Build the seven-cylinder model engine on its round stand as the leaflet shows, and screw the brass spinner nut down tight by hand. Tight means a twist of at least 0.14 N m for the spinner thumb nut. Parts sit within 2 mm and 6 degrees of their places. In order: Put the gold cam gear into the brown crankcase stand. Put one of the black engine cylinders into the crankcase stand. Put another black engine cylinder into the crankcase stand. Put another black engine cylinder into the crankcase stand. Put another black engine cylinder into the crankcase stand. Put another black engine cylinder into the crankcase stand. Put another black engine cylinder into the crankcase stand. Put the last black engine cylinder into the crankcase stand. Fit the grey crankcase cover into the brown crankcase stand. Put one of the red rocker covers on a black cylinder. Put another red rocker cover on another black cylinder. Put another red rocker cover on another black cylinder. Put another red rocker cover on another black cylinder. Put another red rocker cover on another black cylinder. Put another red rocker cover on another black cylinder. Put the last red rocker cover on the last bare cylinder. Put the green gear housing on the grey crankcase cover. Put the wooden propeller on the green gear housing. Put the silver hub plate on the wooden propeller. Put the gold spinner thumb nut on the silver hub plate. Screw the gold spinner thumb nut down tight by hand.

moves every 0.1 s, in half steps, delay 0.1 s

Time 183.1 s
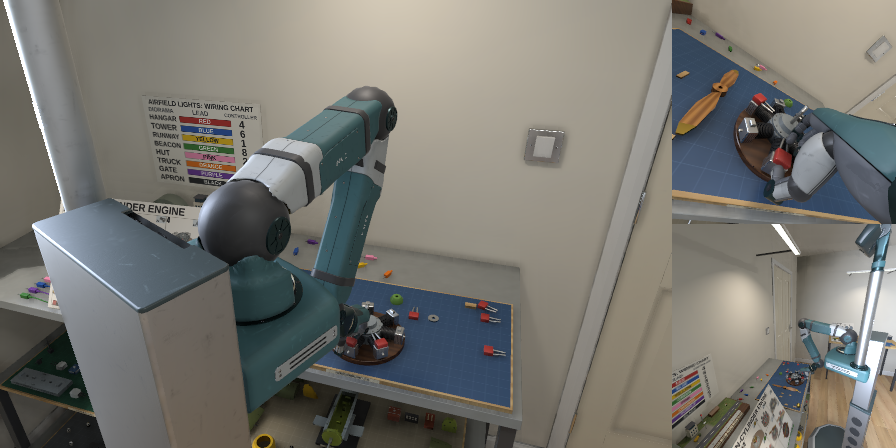C527 R508683461499599516560488579024t516522607i516576608m506545569e514556461

Ri500497500
Ri500498500
hold
hold
hold
R500498500
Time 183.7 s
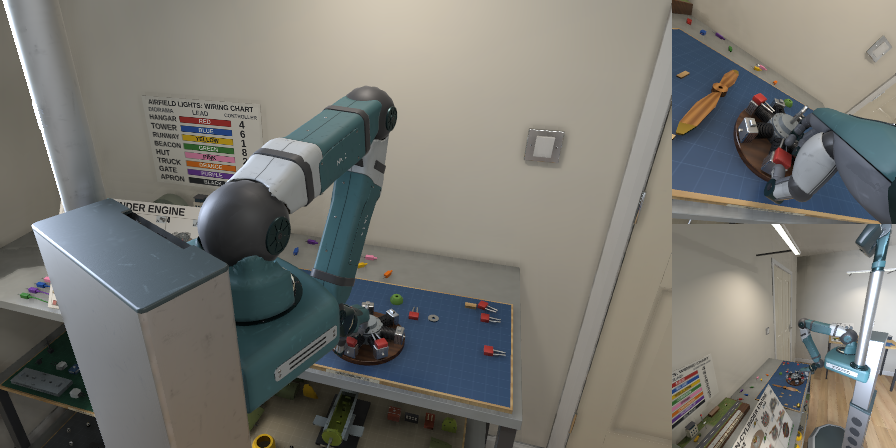C527 R508683461499599516560488579020t516522606i517571608m506544574e514556461

R500490500
R500482500
R503464500
R508450506499500498500
R525442521496498495500
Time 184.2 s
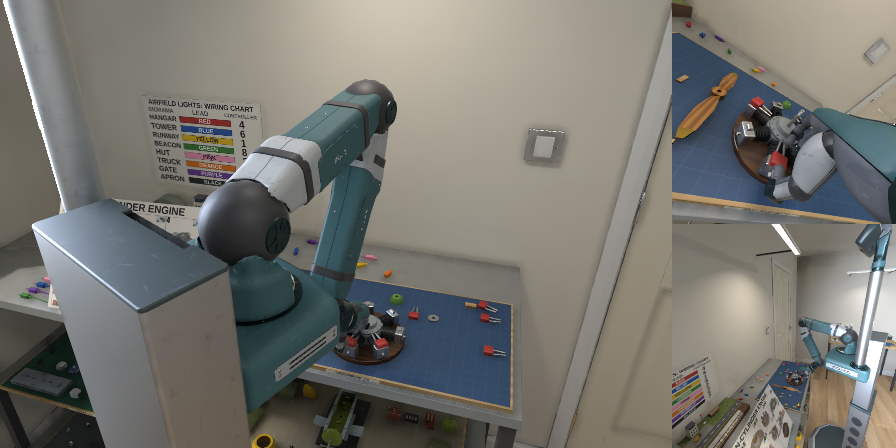C527 R508679461499599516560488579020t516522606i517571608m506544574e514551460

R543446540492496494500
R566462562488492492500
R586480580486490489500
R600492591484488487500
R604496593484486487500
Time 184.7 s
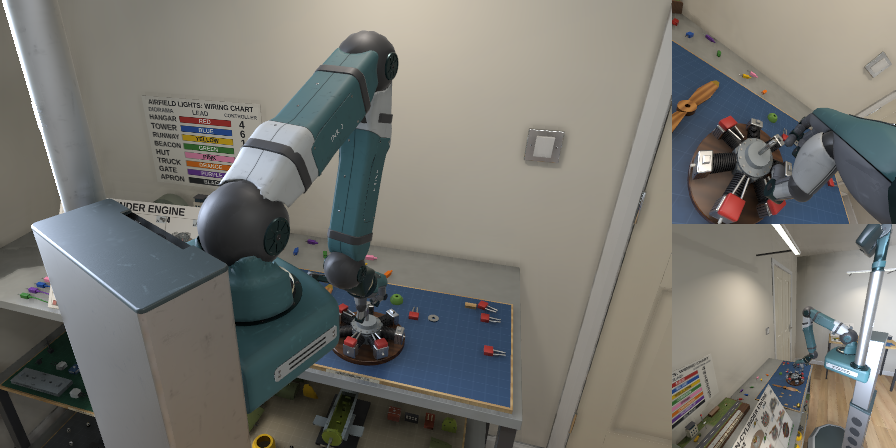C527 R521669472504599509555490583020t516522606i517571608m506544574e513532452

R601504588483484488500
R589514577484486490500
R568534558488488492500
R547550542495492494500
R525562521497496497500
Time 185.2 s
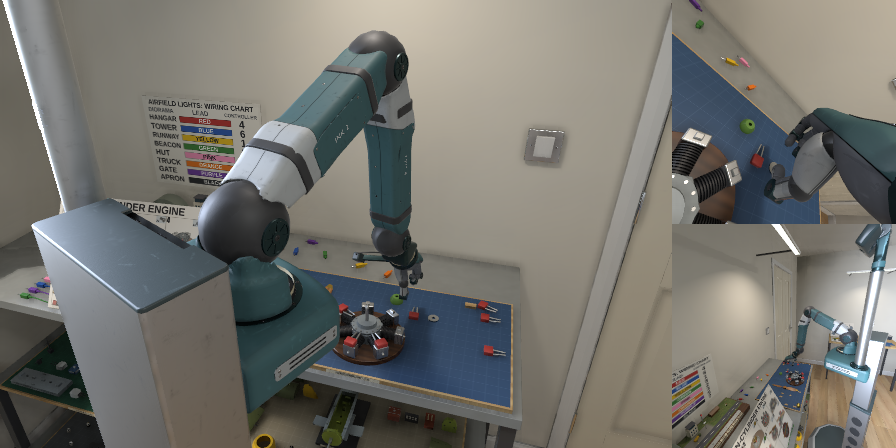C527 R545671492513599496544498590020t516522606i517571608m506544574e517534450

R509562508
R500550500
R499534498
R499516498
hold
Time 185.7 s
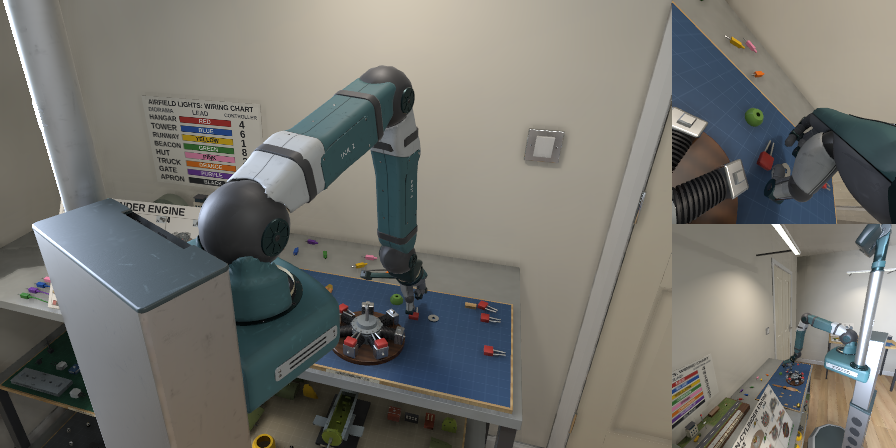C527 R548685495514599495542498591020t516522606i517571608m506544574e520547454

hold
R500504500
R500510500
R500520500499498498500
R502528499
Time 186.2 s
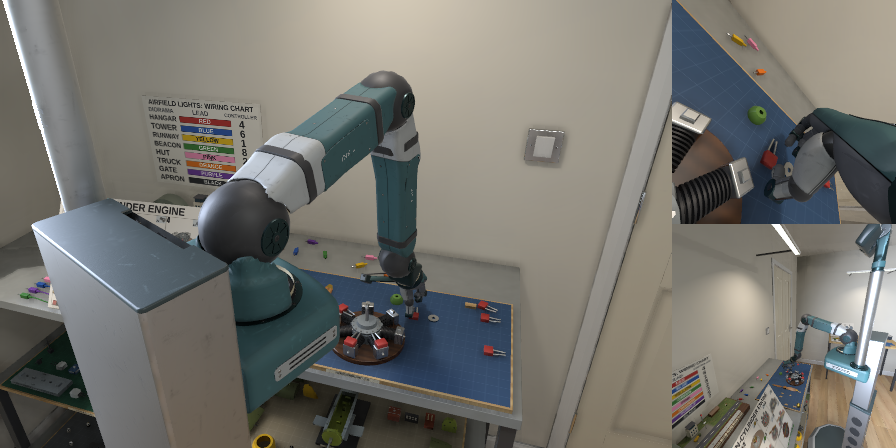C527 R548687495515599495542498591020t516522606i517571608m506544574e520548455

R502530499
R500528500
R500522500
R500514500502500499500
R500506500
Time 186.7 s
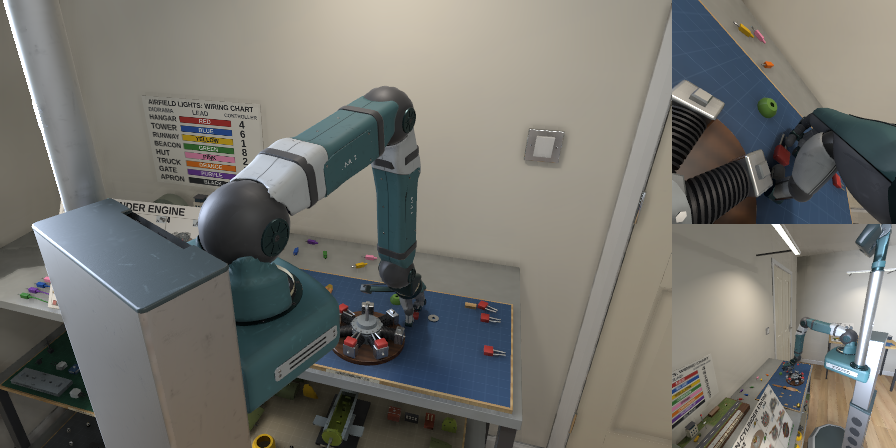C527 R548693495515599495541498591020t516522606i517571608m506544574e521555456

hold
Ri500501501
hold
Rt501505500i500495501
Rt501511500i501489501
Rt501511500i501489501
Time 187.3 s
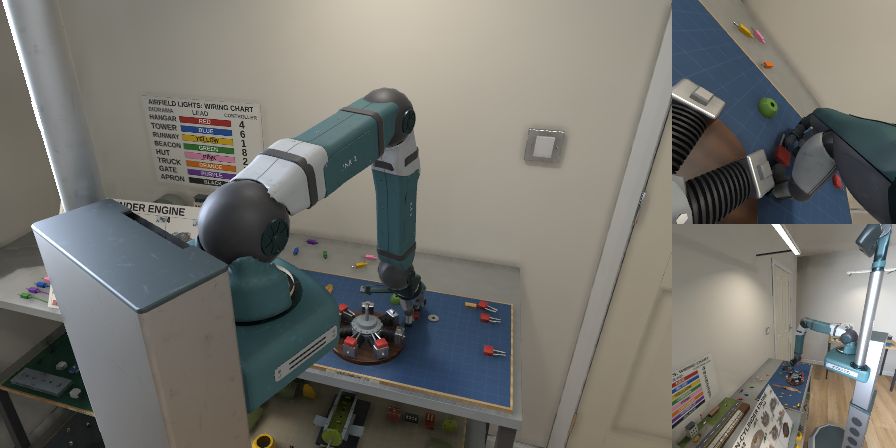C527 R548693496516599496541497591017t517525606i517569607m506544574e521555456

Rt501508500i501495500
Rt500498500i500501500
Rt500497499i501498499m500500499
Rt500499498i501495498m500500497
Rt500502498i501494498
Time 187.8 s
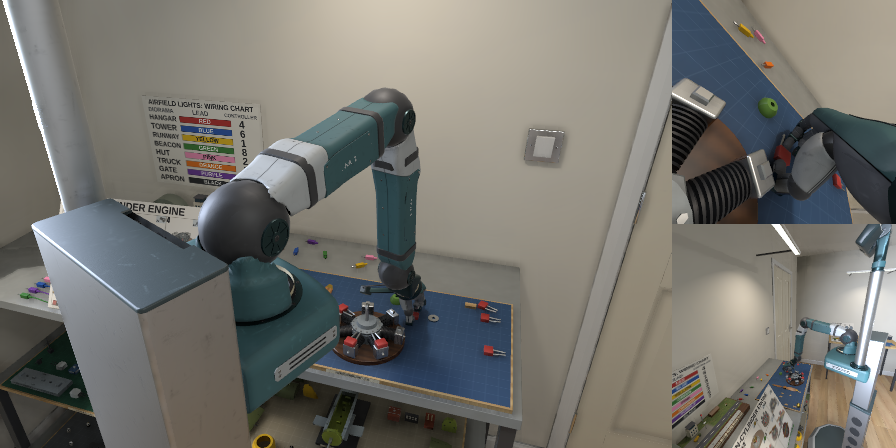C527 R548694496516599496541497591009t517529606i518562607m506544574e521555456

Rm500500497
Rt501505498i501493498m500500497
Rm500500497
Rt500504498m500500497
Rm500500497
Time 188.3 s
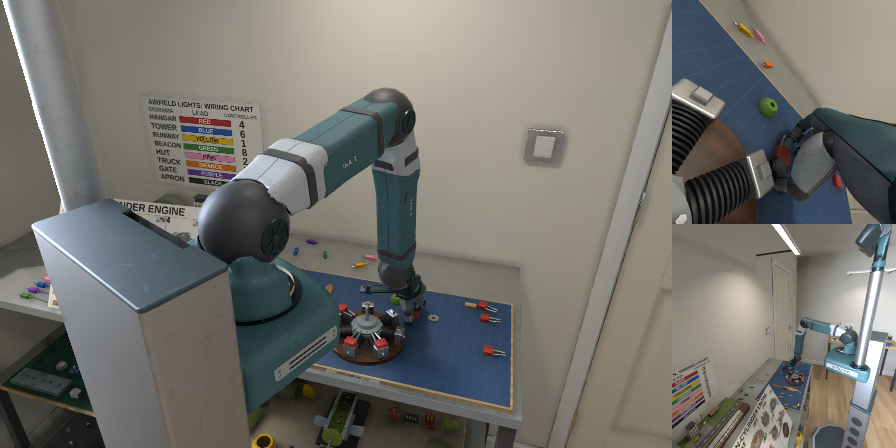C527 R548693496516599496541497591007t518530606i518561607m507544569e521555456

hold
Rm500500497
R500496497
R500486497
R500464500t499503498i501492497m500501498
R500446500
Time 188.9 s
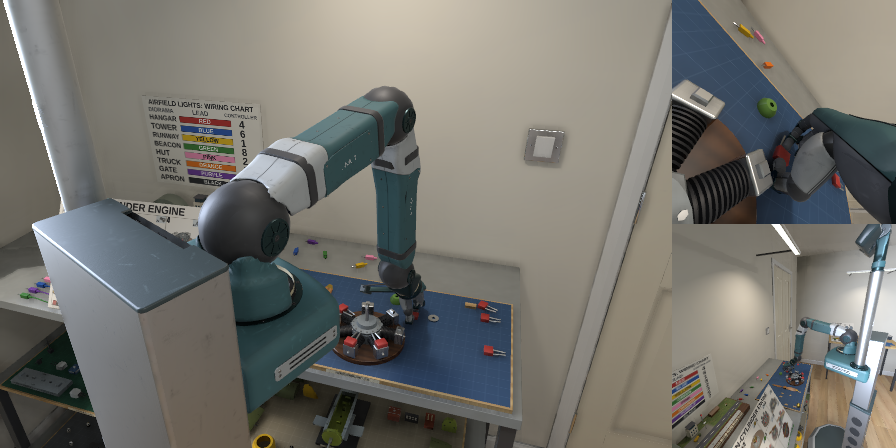C527 R548692495516599495541498591007t518530607i518561608m507544565e521554456

R497434500499506506500
R494434499499514514500
R490444500499526527500
R487462500498538535500
R482482500497552544500
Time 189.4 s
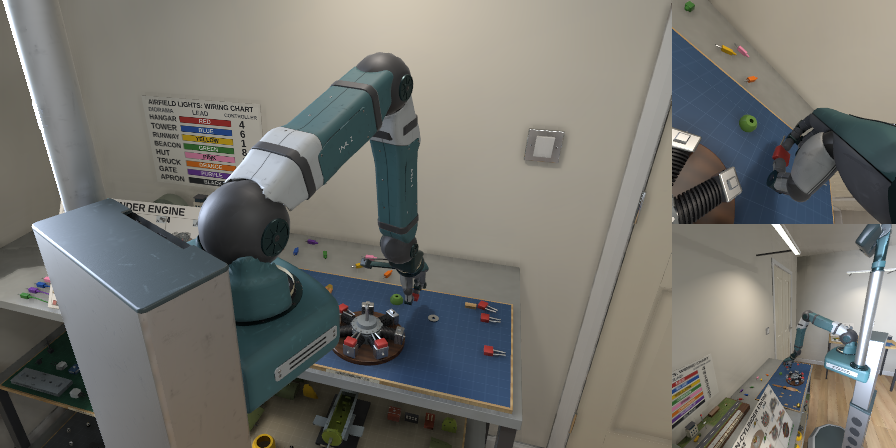C527 R547678495506600494550502587008t518530607i518561608m507545563e519540452

R479494499495560545500
R479500499493564545500
R479500499490566544500
R476500499487568541500
R476500499484570537500
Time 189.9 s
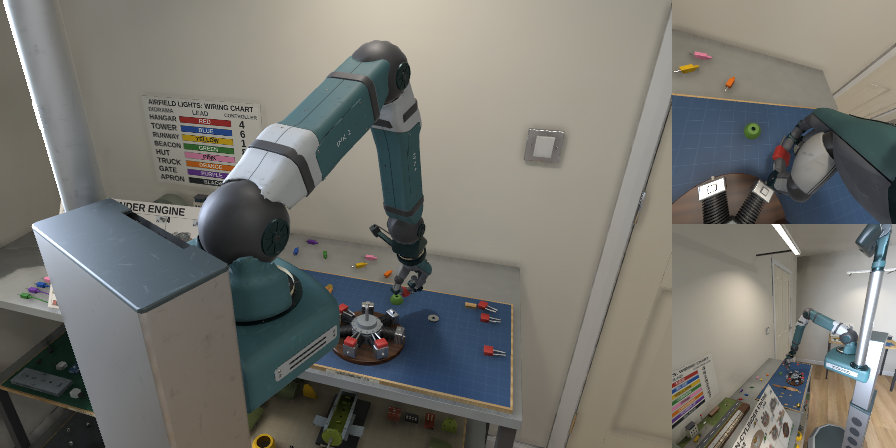C527 R540675495465594498581531551008t518530607i518561608m507545563e517536451

R479500499483570532500
R477500498480570529500
R476500499476568525500
R474500500474568522500
R474500500473568517500
